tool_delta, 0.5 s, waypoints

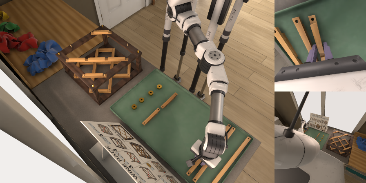R 240 916 223, 0 100 0, -69 0 73, 22. Base. Camera 934, -3 84 54, 100 4 0

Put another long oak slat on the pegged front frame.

R500500500500500500478 B500500500
